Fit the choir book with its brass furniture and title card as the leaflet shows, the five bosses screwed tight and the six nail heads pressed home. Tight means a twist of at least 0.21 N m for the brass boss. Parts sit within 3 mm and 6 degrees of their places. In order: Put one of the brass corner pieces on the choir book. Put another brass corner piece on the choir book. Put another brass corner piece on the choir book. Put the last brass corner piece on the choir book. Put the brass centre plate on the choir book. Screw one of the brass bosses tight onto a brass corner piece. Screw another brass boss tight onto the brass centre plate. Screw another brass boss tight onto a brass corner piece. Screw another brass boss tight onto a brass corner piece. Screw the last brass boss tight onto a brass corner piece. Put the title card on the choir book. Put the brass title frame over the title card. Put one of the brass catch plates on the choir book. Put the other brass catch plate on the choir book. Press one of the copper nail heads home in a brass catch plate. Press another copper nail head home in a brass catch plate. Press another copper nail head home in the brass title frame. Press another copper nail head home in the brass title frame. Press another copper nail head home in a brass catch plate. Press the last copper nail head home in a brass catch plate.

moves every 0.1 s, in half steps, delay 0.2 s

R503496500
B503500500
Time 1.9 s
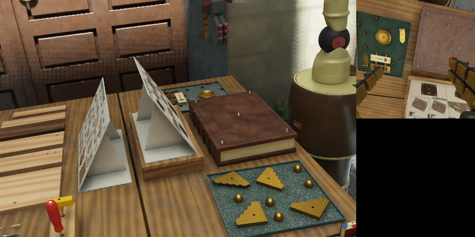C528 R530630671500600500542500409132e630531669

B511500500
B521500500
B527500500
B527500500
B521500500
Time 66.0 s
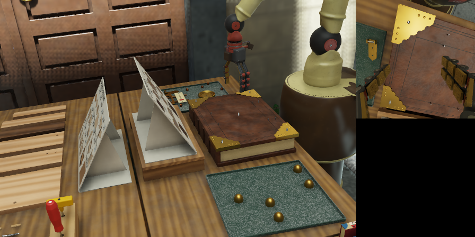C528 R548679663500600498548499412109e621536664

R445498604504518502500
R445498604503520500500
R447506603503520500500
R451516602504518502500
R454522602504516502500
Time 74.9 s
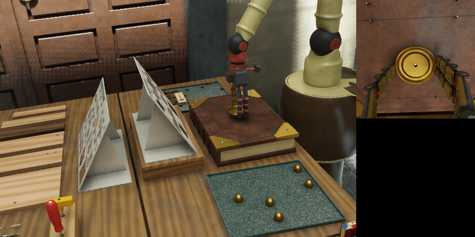C528 R549689619500600500522500402087e613541648

R503500503
R503502503
R503504503
R503504503
R501504502
R501504502
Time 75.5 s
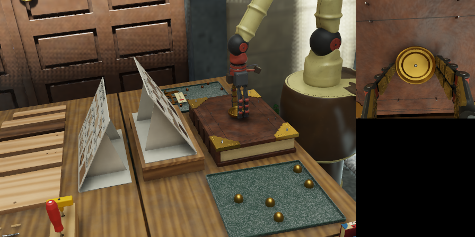C528 R550690620500600500522500402087e612541647

R501504502
R501504502
R501504502
hold
hold
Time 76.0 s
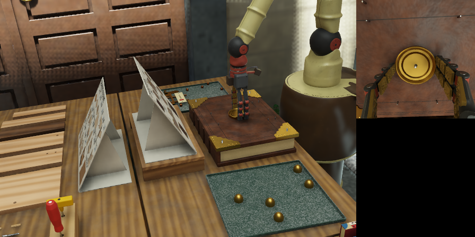C528 R550693619500600500522500402087e611542647

hold
R503496503500500500515
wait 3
R501498502
hold
Re484490493
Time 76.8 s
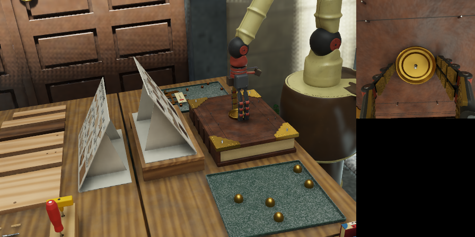C528 R550692619500600500522500402102e611542647

hold
Re488492494
hold
hold
hold
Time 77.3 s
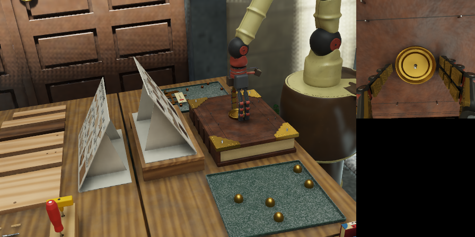C528 R550693619500600500522500402102e610541646

hold
hold
R503496503
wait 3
R500490503
R500480503
R500470503
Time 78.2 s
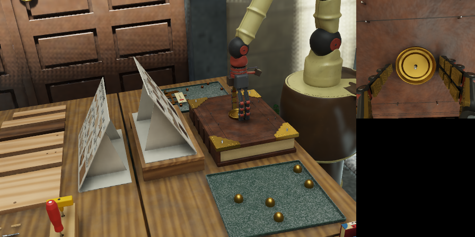C528 R550692619500600500522500402102e610541646

R503464503
R504462502
R505464496500498500500
R507470489500492500500
R509476482500484500500
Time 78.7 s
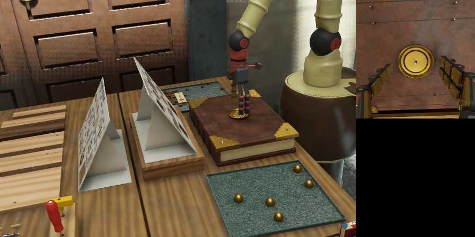C528 R550683619500600500523500403102e615538648

R514482476500474500500
R517486473500464500503
R519492472500460500503
R519494472499460498495
R519496472499460498500
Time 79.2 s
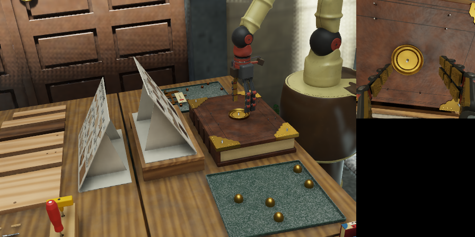C528 R554680613500600500545501411102e619537647

R519496472498460501492
R519498472498462501500
R520498474499462498489
R517498473499460498500
R517498473500460500500
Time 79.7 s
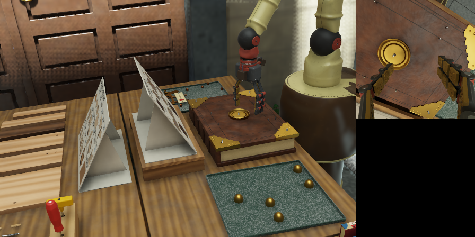C528 R558680605500600500573500432091e620537645

R519498472500460500497
R519498472499462498495
R519498472497462500500
R517496473497460500497
R519496472500460500500
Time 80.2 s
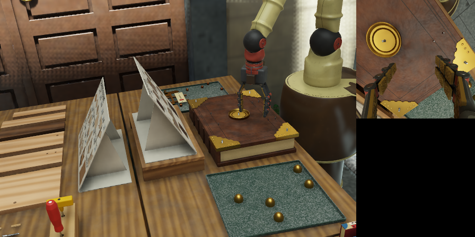C528 R563681596500600500593500464086e621537642

R519496472500460500500
R519498472500460500500
R517496473499462498495
R517496473499462498500
R517496473497460500496
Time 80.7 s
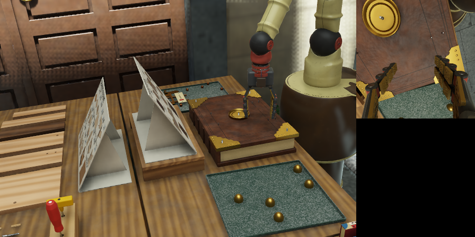C528 R567680588500600500600500499078e622537639

R519496472498460501500
R517496473500462500497
R517496473500462500500
R516498472499460498497
R516496472499460498500
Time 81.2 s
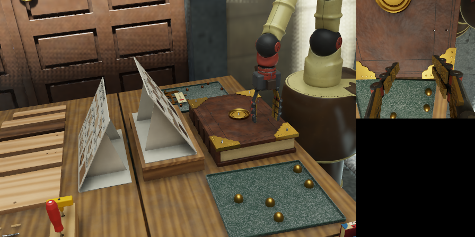C528 R571680582500600501595500530073e623538636

R516496472499460498500
R517496473498460501500
R517496473498460501495
R517496473500462500500
R519494472499462498496
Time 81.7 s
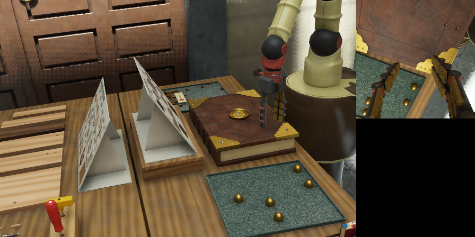C528 R575680574500600500579500562067e624538633

R519496472499460498500
R519496472499460498497
R517498473500460500500
R519496472498460501500
R519496472498460501500
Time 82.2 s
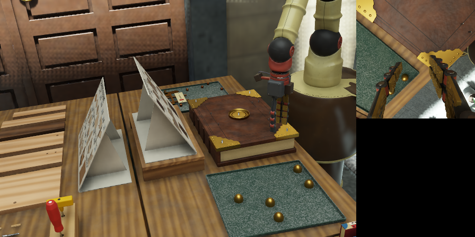C528 R580680565500600501549499587060e624539629

R519496472499462498495
R519498472499462498500
R519500472499460498496
R519502472500460500500
R520502474500460500497
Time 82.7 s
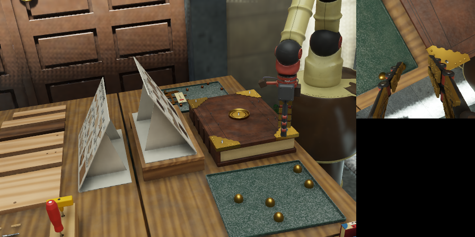C528 R584680557500600500516499599053e625541625

R519506472498460501500
R517508473497462500500
R515512477499462498500
R515516480499460498500
R515520480500460500500
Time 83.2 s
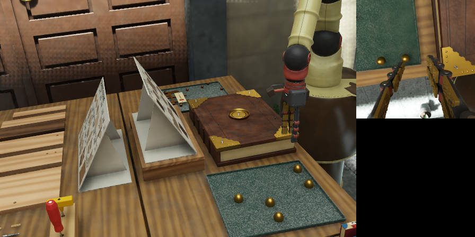C528 R588683550500600501481499598050e625543620

R512522480498460501500
R512522483498460501500
R513524487499462498500
R511524486499464498500
R510524487500468500500
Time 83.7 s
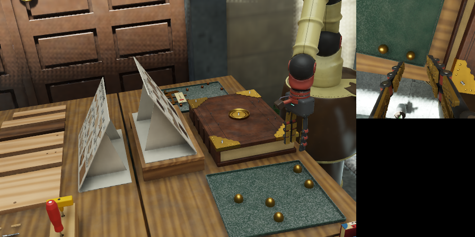C528 R591690545500600501449500586050e624547613

R508528491498480501500
R508528494
R506528498
R503524500
R501520502
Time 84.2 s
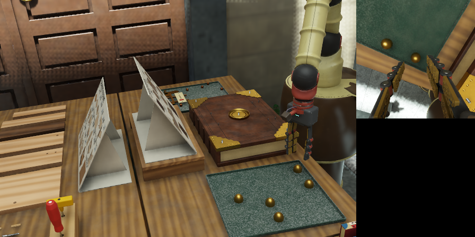C528 R593697542500600500439500579050e623551608

R500514503
R500506503500500500500
hold
R501496502
hold
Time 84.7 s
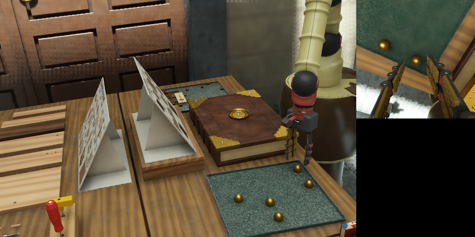C528 R593701542500600500439500579050e622553606

hold
R501508504500500500495
R501522504500500500491
R501532504
R501530504
R503530507
R503528507
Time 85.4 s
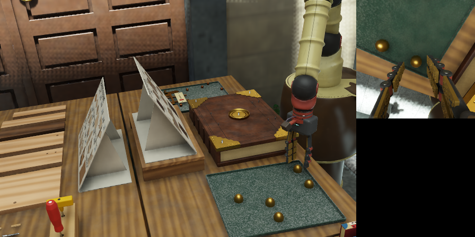C528 R593706542500600501439500579049e621556603

R501516504
R500504503
hold
hold
R501496502500500500483
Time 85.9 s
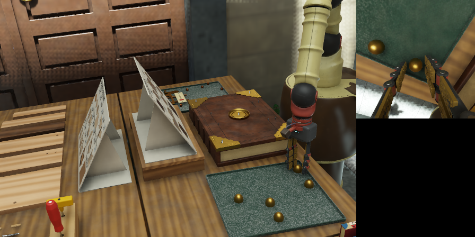C528 R593711543500600501439500579041e620558601

hold
hold
hold
hold
hold
